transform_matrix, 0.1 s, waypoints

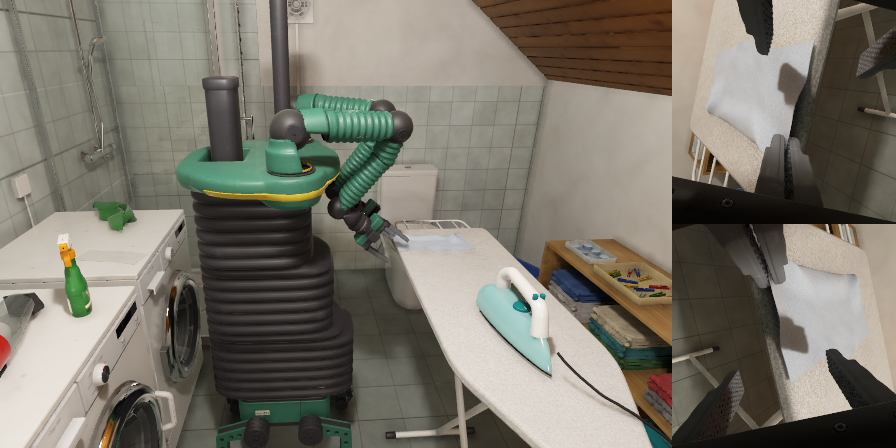R 398 -17 885, 76 15 -63, 64 1 77, 88. L 400 82 893, 78 -12 -62, -62 -1 -78, 3. Base. Camera 117 -1337 1524, 5 92 -38, 100 -6 0
right matrix: -0.121 0.641 0.758 0.398 0.988 0.007 0.152 -0.017 0.092 0.768 -0.634 0.885; gripper: 0.088
left matrix: -0.089 -0.624 0.776 0.400 -0.992 -0.012 -0.123 0.082 0.086 -0.781 -0.618 0.893; gripper: 0.003
base: 0.000 0.000 0.000

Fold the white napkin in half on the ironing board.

right matrix: -0.116 0.653 0.748 0.398 0.989 0.006 0.148 -0.017 0.092 0.757 -0.647 0.885
left matrix: -0.091 -0.643 0.761 0.397 -0.992 -0.004 -0.123 0.083 0.082 -0.766 -0.638 0.887; gripper: 0.000
